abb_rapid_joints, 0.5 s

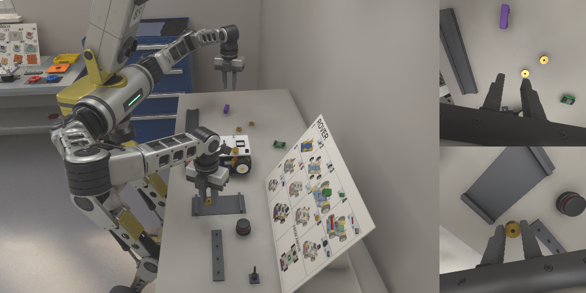R joints 111 44 -113 109 -79 78 -20, 420 -179 80, 0 -1 -100, 99 -15 0, 24. L joints 114 83 -92 119 104 -107 -51, 330 360 182, 0 0 -100, 100 1 0, 26. Torso joints 371. Base. Camera 665 -789 753, -26 76 -59, 95 30 -3
T_ROB_R: MoveAbsJ [110.9,43.5,-113.4,109.1,-78.8,77.7,-20.2], vmax, fine, tool0;
T_ROB_R: g_MoveTo 23.8;
T_ROB_L: MoveAbsJ [114.2,82.6,-91.8,118.9,103.9,-107.5,-50.8], vmax, fine, tool0;
T_ROB_L: g_MoveTo 26.0;
Set_torso [371.3];
Set_base [0.0,0.0,0.0];

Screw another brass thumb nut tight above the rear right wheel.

T_ROB_R: MoveAbsJ [109.9,29.8,-106.4,104.1,-74.8,80.1,-51.3], vmax, fine, tool0;
T_ROB_R: g_MoveTo 0.0;
T_ROB_L: MoveAbsJ [114.3,82.6,-91.7,118.8,104.1,-107.7,-50.8], vmax, fine, tool0;
Set_torso [369.8];
Set_base [-0.1,0.0,0.0];
